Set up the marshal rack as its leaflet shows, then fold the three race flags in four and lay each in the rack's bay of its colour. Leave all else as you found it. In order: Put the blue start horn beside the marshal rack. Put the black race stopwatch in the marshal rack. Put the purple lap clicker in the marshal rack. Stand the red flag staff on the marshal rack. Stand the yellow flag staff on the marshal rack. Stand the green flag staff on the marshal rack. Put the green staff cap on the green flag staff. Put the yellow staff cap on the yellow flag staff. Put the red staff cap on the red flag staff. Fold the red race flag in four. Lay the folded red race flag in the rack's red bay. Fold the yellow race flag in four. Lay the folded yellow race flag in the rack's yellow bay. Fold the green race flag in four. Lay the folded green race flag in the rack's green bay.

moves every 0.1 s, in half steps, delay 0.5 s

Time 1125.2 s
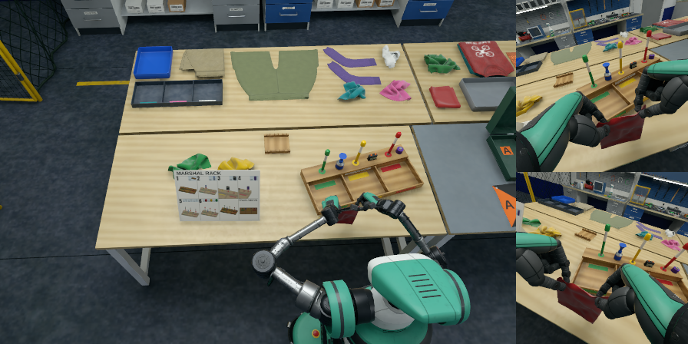C558 R617875435458591496489499599000t514539623i517552625m507545563r489543556l478542551e693887377 L596875432542590505511500401000t516461624i516446624m507455562r489457555l478458550e505844357

B499460502
B499463502
B499467501
B499470501
B499473501
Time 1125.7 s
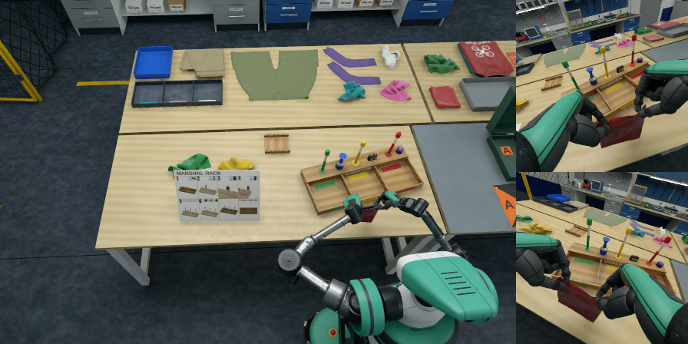C558 R641875437458591495488499599000t514539623i517552625m507545563r489543556l478542551e717887379 L620875434542590505512500401000t516461624i516446624m507455562r489457555l478458550e530844358

B499475501
B499479500
B500482501
B500486501
B500489501
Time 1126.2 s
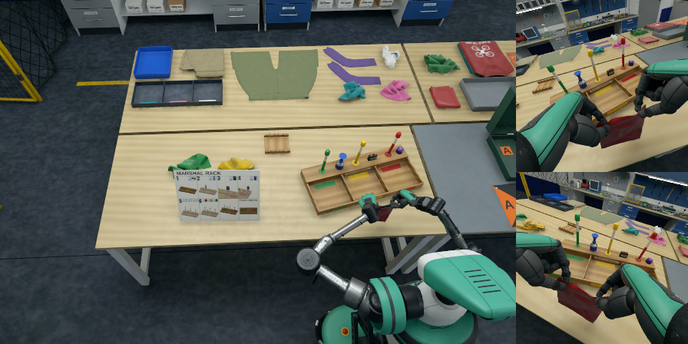C558 R658875438458591495488499599000t514539623i517552625m507545563r489543556l478542551e735887381 L637875435542590505512500401000t516461624i516446624m507455562r489457555l478458550e548844359

B499493500
B500496500
B502496500
B509488503
B518477506
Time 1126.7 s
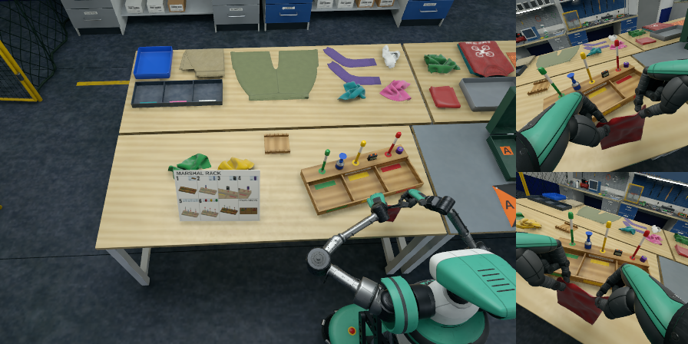C558 R667875439458591495487499599000t514539623i517552625m507545563r489543556l478542551e745887382 L646875436542590505512500401000t516461624i516446624m507455562r489457555l478458550e558844360

B527467510
B532461511
B533459511
B530463510
B524471508
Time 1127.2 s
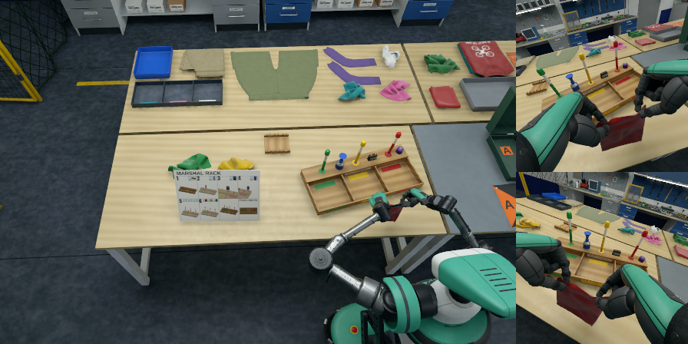C558 R669874440459591495487499599000t514539623i517552625m507545563r489543556l478542551e749887384 L648875437543590506513500401000t516461624i516446624m507455562r489457555l478458550e561844361

B515482505
hold
B501498501
hold
B502498501
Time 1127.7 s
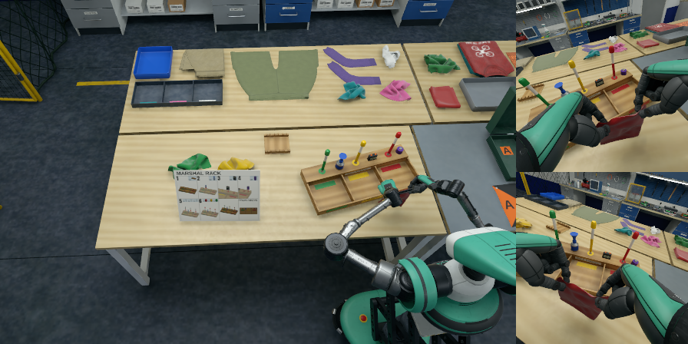C558 R683875459458590493483500599000t514539623i517552625m507545563r489543556l478542551e763887404 L662876456542591507516500401000t516461624i516446624m507455562r489457555l478458550e576844374

B503497500
B503496501
B503495501
B504495502
B504495502
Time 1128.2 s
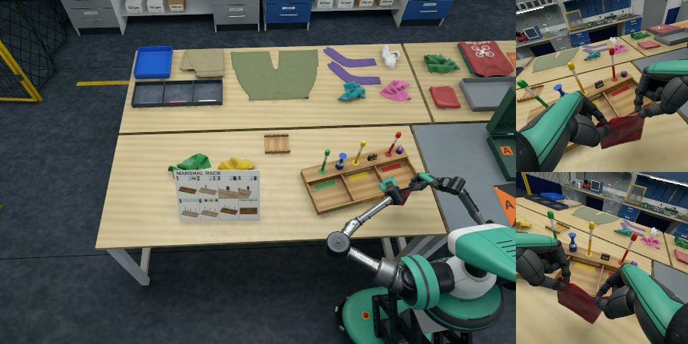C558 R684875461458591493483499598000t514539623i517552625m507545563r489543556l478542551e766887409 L663875457542590507517500401000t516461624i516446624m507455562r489457555l478458550e580844377

B504494502
B505493502
B506492502
B507492502
B507492502
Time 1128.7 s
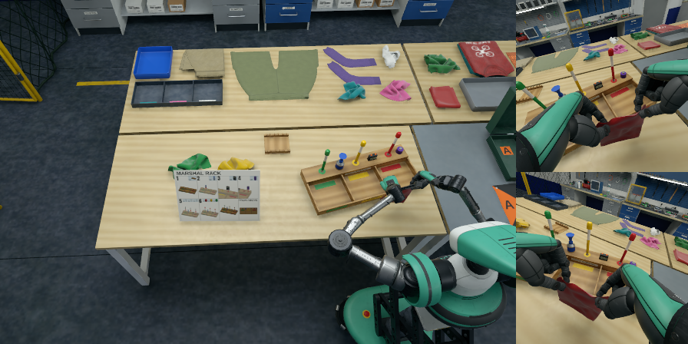C558 R686875464458591493482499598000t514539623i517552625m507545563r489543556l478542551e767887411 L665875460542590507518500402000t516461624i516446624m507455562r489457555l478458550e582844379

B507492502
B507491502
B507491502
B507491503
B507491503
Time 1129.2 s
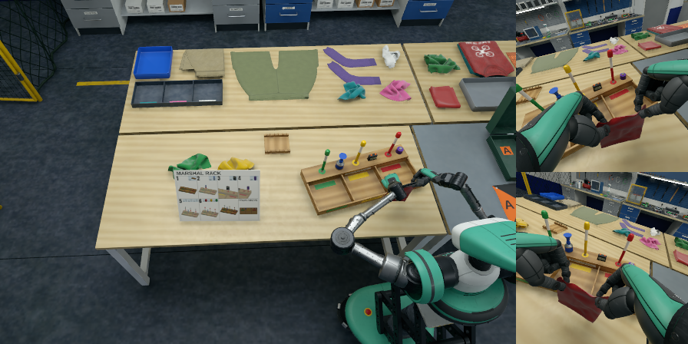C558 R688875467458591493481499598000t514539623i517552625m507545563r489543556l478542551e770887415 L667875463542590508518500402000t516461624i516446624m507455562r489457555l478458550e584844381

B507491503
B507491502
B507491502
B507491502
B507492502
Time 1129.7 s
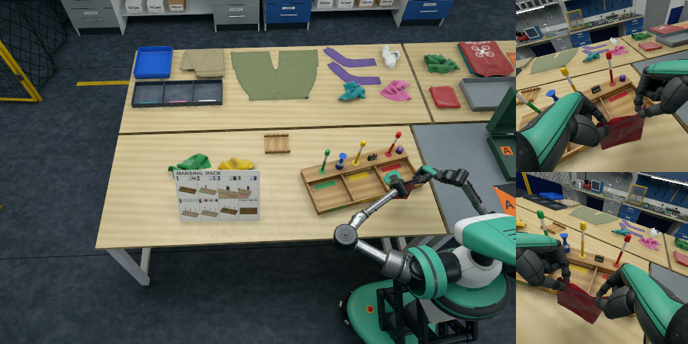C558 R691875471458591492481499598000t514539623i517552625m507545563r489543556l478542551e773887420 L670875467542590508519500402000t516461624i516446624m507455562r489457555l478458550e588844385

B506492502
B506493502
B505493502
B505494502
B504494502
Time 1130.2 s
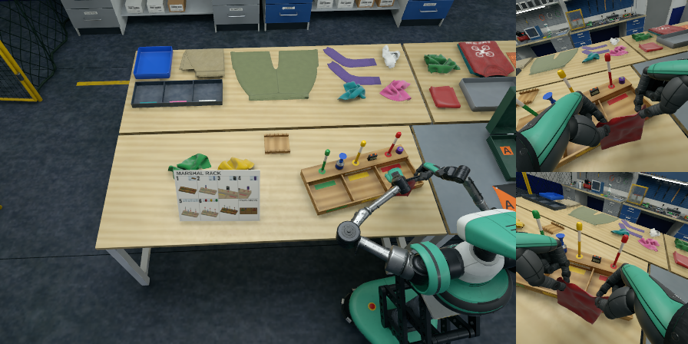C558 R694875476459591492480499598000t514539623i517552625m507545563r489543556l478542551e776887424 L673875471542590508520500402000t516461624i516446624m507455562r489457555l478458550e591844388

B505495502
B504495501
B503496501
B502497501
B502498501
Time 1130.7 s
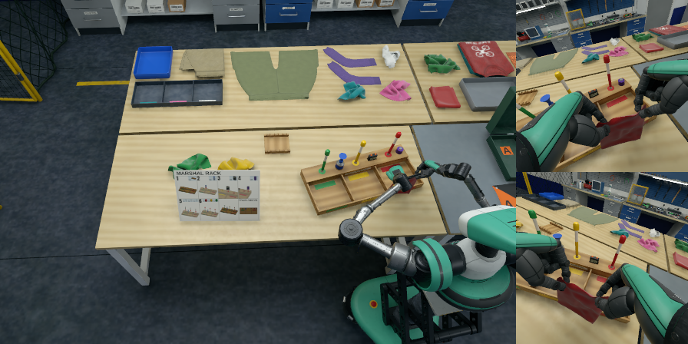C558 R696875479459591492479499598000t514539623i517552625m507545563r489543556l478542551e779887428 L675875474542590509520500402000t516461624i516446624m507455562r489457555l478458550e594844391

hold
hold
hold
hold
hold
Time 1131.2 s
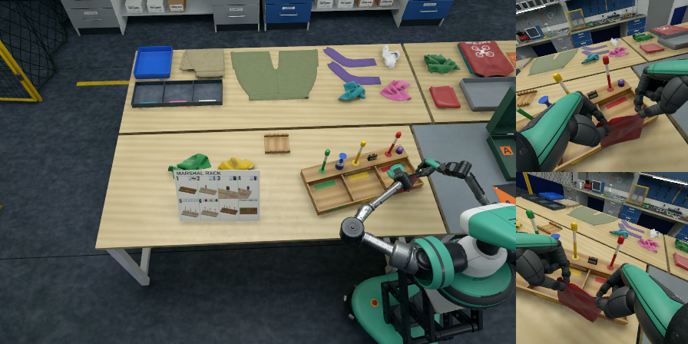C558 R697875481459591491479499598000t514539623i517552625m507545563r489543556l478542551e780887431 L676875476542590509521500402000t516461624i516446624m507455562r489457555l478458550e595844392

hold
hold
hold
hold
hold
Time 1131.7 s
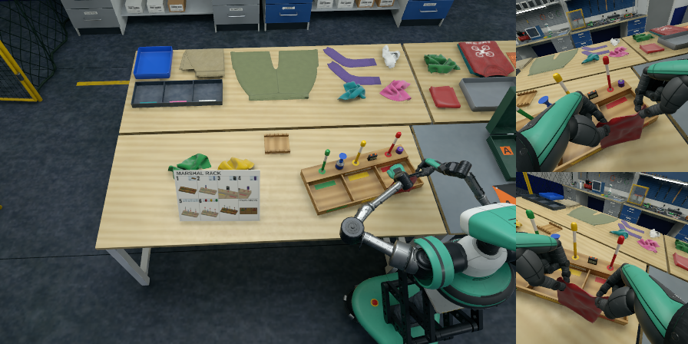C558 R697875481459591492479499598000t514539623i517552625m507545563r489543556l478542551e780887431 L676875476542590509521500402000t516461624i516446624m507455562r489457555l478458550e596844393

hold
hold
hold
hold
hold
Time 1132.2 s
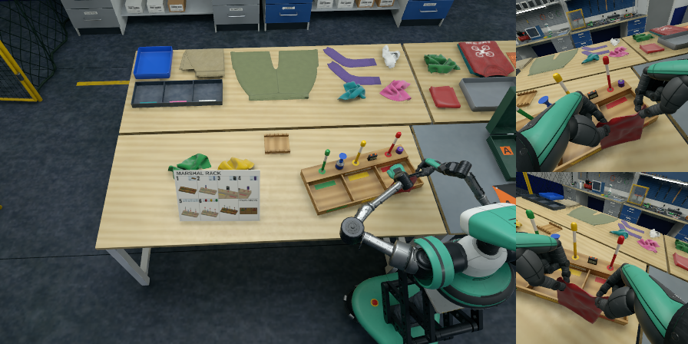C558 R697875481459591492479499598000t514539623i517552625m507545563r489543556l478542551e780887431 L676875476542590509521500402000t516461624i516446624m507455562r489457555l478458550e596844393

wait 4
R516506499500498500500 L517506497500498500500
R533514499500494500500 L534512495500494500500
R544518497500494500500 L547518492500492500500
R544518497500494500500 L549516492500492500500
R542518497500494500500 L545516491500494500500
R541520498498494500500 L541516490500494500500
R537524500 L536522495
R533528501 L531530500
R530532502500498500500 L528532504
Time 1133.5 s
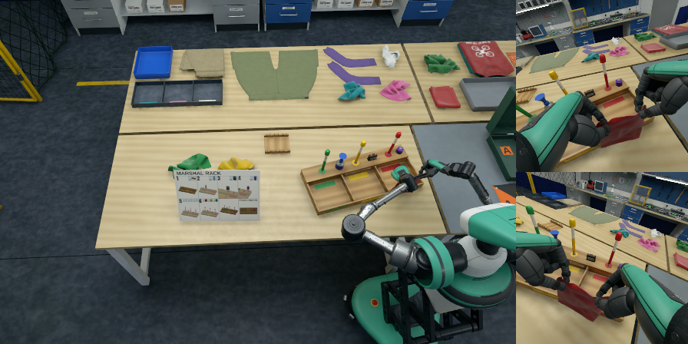C558 R703878481459591490476499597000t514539623i517552625m507545563r489543556l478542551e785888429 L682878475541590510525500403000t516461624i516446624m507455562r489457555l478458550e598846396

R525532505 L526530503e519508518
R512526519 L513524515
R498518530 L499516526
R490512537 L489512534
R488512536 L488510536
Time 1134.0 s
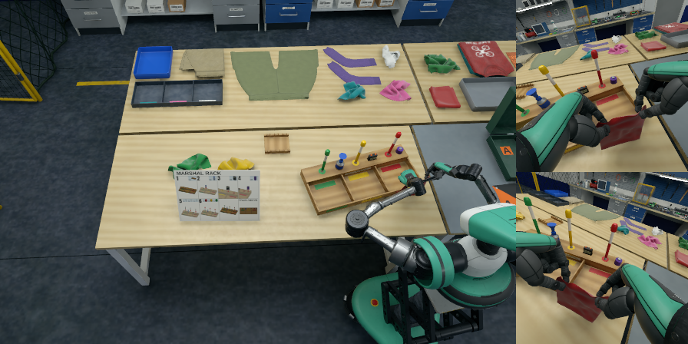C558 R713884480459591488473500596000t514539623i517552625m507545563r489543556l478542551e794891422 L692884474541590512528500404000t516461624i516446624m507455562r489457555l478458550e603849403

R489510541 L488510538
R489510543 L487510540
R487510542 L487508542
R487510542 L487508544
R487508542 L487510544
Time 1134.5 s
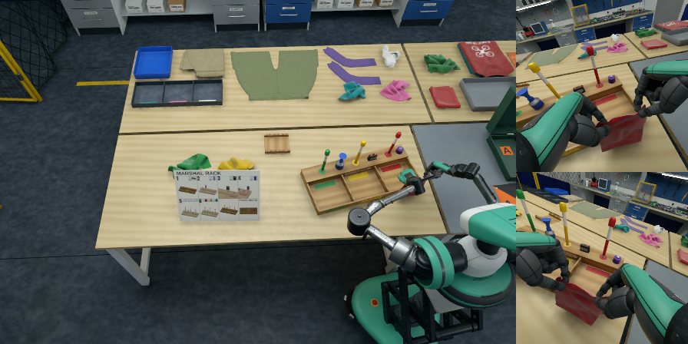C558 R714889486459591488472500596000t514539623i517552625m507545563r489543556l478542551e795891420 L693889480541590512528500404000t516461624i516446624m507455562r489457555l478458550e606851406

R487510540 L485512544e512496513
R487516540 L485516542t501483493i503516493
R487522542 L485520542
R487524544 L487524542t501484494i503514494
R487524542 L487524544t501481492i503518492
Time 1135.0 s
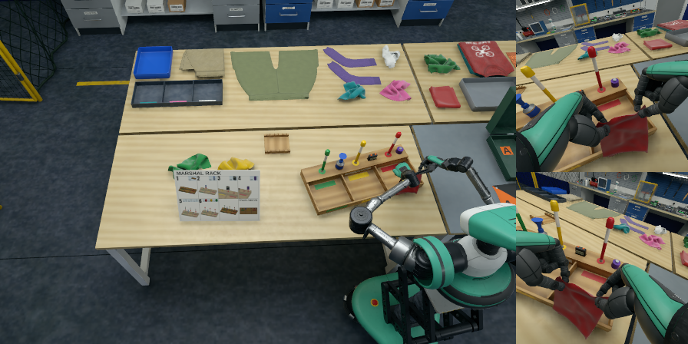C558 R711892497459591488472500596000t514539623i517552625m507545563r489543556l478542551e790890425 L690892491541590512528500404000t516461624i516446624m507455562r489457555l478458550e609852408

R489524543 L487524542t501477490i503521490
R489522543 L488524538t501474488i503524487
R491524535 L491524531t502471486i502527485
R493524525 L493524525t501478490i502521489
R496526520 L493524521t502483493i503516493
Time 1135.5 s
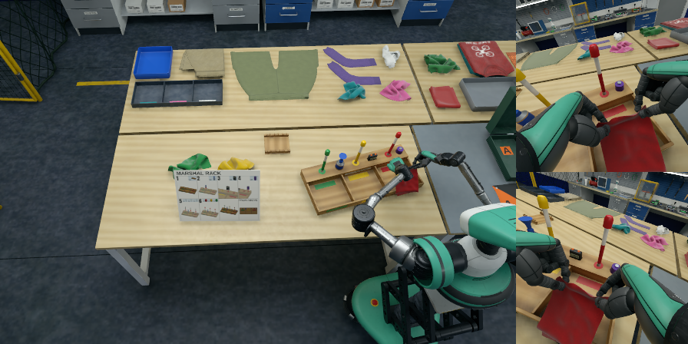C558 R707897508459591488471500596000t514539623i517552625m507545563r489543556l478542551e784888430 L687897502541590511528500404000t517461624i518446625m507455562r489457555l478458550e612853411

R496526520 L493526521t501485494i502514494
R493526521 L493526521
R493526523 L491526523
R493526523 L493524521
R494524519 L494524519e516502510
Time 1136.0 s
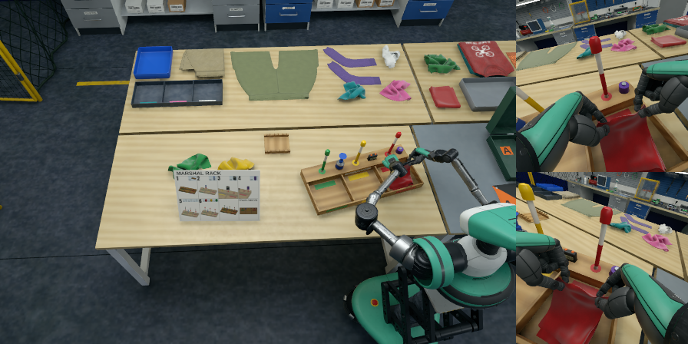C558 R705903517459591488472500596000t514539623i517552625m507545563r489543556l478542551e778886433 L684903510541590511528500404000t516460623i517446625m507455562r489457555l478458550e617856414

R498514512 L496514511
hold
hold
hold
R500500500 L500500500
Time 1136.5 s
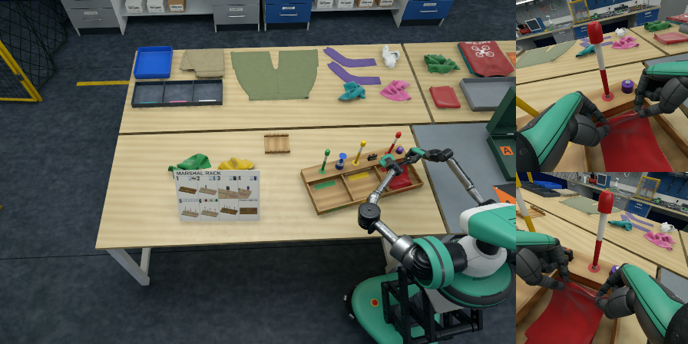C558 R703910523459591488472500596000t514539623i517552625m507545563r489543556l478542551e774885435 L682910516541590511528500404000t515460623i516446625m507455562r489457555l478458550e621858416

R500502500 L500502502
R499508504 L499508504
R498514508 L498516508
R496518509 L496522509
R496520509 L496522509
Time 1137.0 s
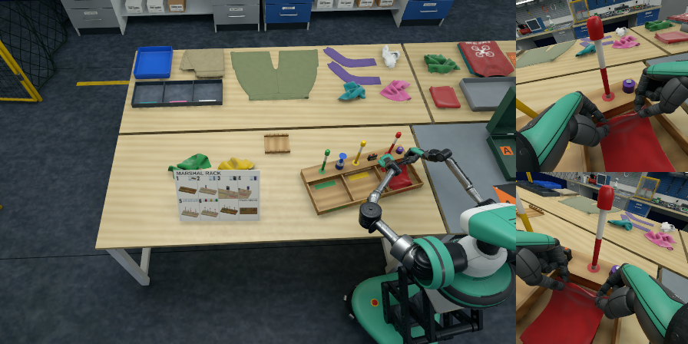C558 R703912524459591488472500596000t514539623i517552625m507545563r489543556l478542551e773884435 L682911517541590512528500404000t515460623i516446625m507455562r489457555l478458550e622858416

R498520508 L498520508
R500520508 L498518508
R498518508 L498518508
R498516508 L497516505
R499510504 L497510503
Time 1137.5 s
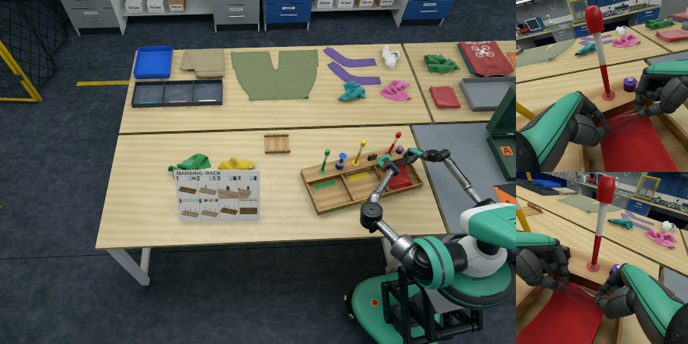C558 R702915525459591488472500596000t514539623i517552625m507545563r489543556l478542551e772884435 L681915519541590512528500404000t515460623i516446625m507455562r489457555l478458550e624859417

hold
hold
hold
hold
hold
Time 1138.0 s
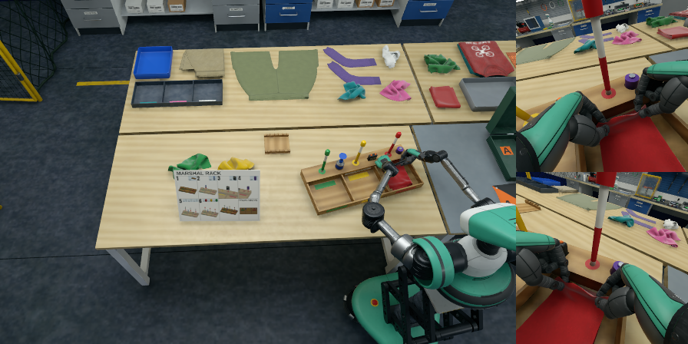C558 R702920527459591488472500596000t514539623i517552625m507545563r489543556l478542551e770884436 L681919521541590512528500404000t515460623i516446625m507455562r489457555l478458550e627861418

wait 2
R501498496t505531484i506471483m500500501r500500501l500500501 L501498496t501487495i502513495m500500502r500500501l500501501
R501498494t503518493i503483492m500500502l500500503 L502498492t500494498i501506498m500502503r501503503l500500503
R502498492t501498500i499504500m500499506r500498505l501498506 L502498492t500506500i499494500m499501506r501502508l501502504
R501498494t500496501i498506501m500499510r501497508l501498507 L501496494t499505501i499495501m499501507r500502506l501502505
R501496494t500489501i497512500 L501496496t500512501i499488501
R503494497t500494501i498507501m500499504r500499505l501499503 L501494494t500506501i499494501r500500502
R503486497t500492500i499508500m500500502l500500501 L499486496t500507500i499493500m500500502r500500502l500500502
R503476497t500498500i500502500l500500501 L499476496t500501500i500499500m500500502r500500502
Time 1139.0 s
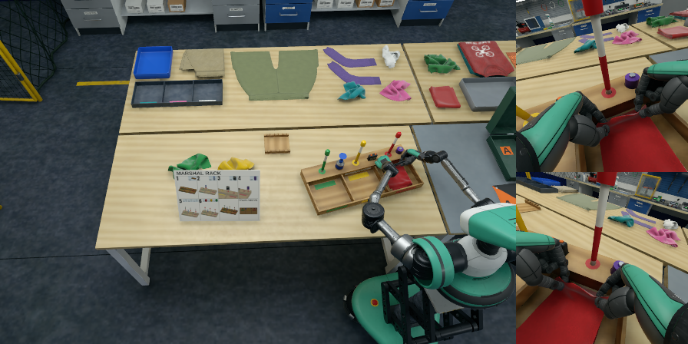C558 R702920527459591488472500596000t515539623i517552625m507545563r490543557l478542552e770884435 L681919520541590512528500404000t515461623i516446625m507456564r490458557l478458551e626862417

R505470495t500495500i500504500 L499470496t500503500i500497500m500500502r500500502l500500502
R507468495t500497500i500503500 L497468493i500498500m500500502r500500502
R512464490 L494462489m500500502
R517458485 L494458480l501500501e473476490
R520456482 L493456474
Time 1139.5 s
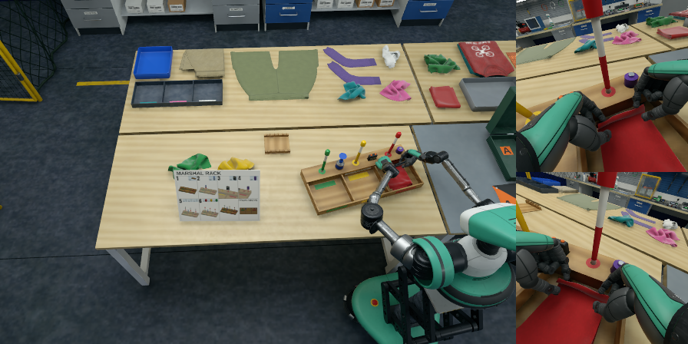C558 R703918526459591488472500596007t515531624i515563626m507543573r490540565l479539559e771885435 L681918519541590512528500404009t515470624i515436626m506457571r490459564l478460557e625861417

R520454482 L494456472
R521456480500500500500 L492454472
R520458482 L490456471
R511472488 L494472480
hold
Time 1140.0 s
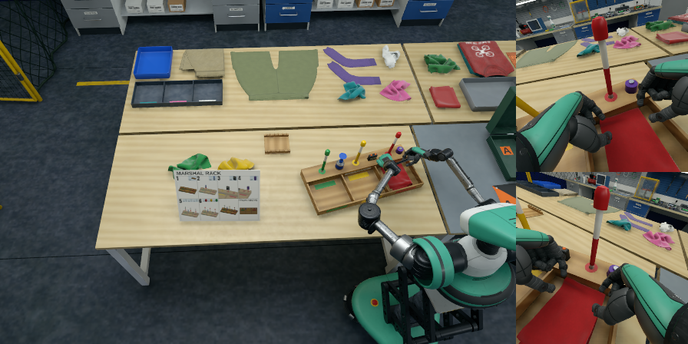C558 R705910524459591488472500596014t515526624i515567625m507544574r490540566l479539560e775885435 L680909516541590512528500404013t515473624i515433626m506457574r490459566l478461559e620858415

hold
hold
hold
L500498500
hold
